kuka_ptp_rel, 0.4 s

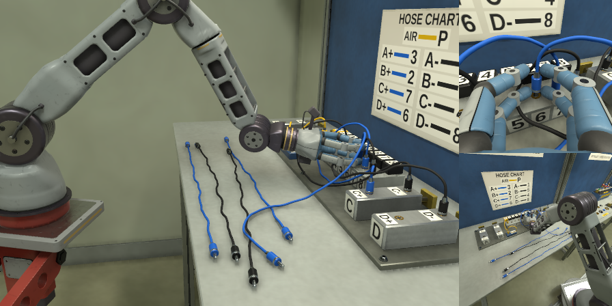R joints 67 44 108 -156 55 -102, 525 -743 89, 5 -99 -15, -100 -5 1, 13, tips 19 -15 147, 18 14 147, -18 15 147, -18 -14 146. Torso joints 330. Base. Camera -469 -620 402, 93 18 -32, 19 -98 0

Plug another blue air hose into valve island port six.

GRIP(22.4)
SET_middle({middle_x 0.0, middle_y 1.1, middle_z 0.1})
SET_ring({ring_x 0.0, ring_y -4.5, ring_z 0.4})
